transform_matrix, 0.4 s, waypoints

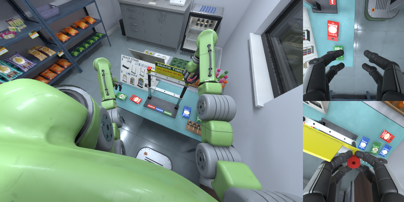R 618 -13 417, -1 0 -100, 46 -89 0, 4, tips 19 -9 147, 18 11 146, -18 11 146, -18 -10 146. L 405 464 288, 0 0 -100, -100 0 0, 45, tips 18 31 146, 18 -30 146, -18 -30 146, -18 30 146. Base. Camera 97 29 920, 47 20 -86, 40 -92 0
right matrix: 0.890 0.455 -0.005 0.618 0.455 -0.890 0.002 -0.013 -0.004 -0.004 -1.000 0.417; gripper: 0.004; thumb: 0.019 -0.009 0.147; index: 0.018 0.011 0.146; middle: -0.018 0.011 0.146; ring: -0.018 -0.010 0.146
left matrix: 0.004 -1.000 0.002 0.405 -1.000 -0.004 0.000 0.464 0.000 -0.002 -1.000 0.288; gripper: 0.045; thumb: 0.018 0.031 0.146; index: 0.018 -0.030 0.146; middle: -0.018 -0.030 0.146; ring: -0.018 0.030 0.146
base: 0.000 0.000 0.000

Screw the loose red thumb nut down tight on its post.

right matrix: 0.890 0.457 -0.005 0.618 0.457 -0.890 0.001 -0.013 -0.004 -0.003 -1.000 0.418; gripper: 0.021; thumb: 0.018 -0.021 0.146; index: 0.018 0.020 0.146; middle: -0.018 0.020 0.146; ring: -0.018 -0.021 0.146
left matrix: 0.003 -1.000 0.001 0.404 -1.000 -0.003 0.000 0.463 0.000 -0.001 -1.000 0.288; ring: -0.018 0.029 0.146
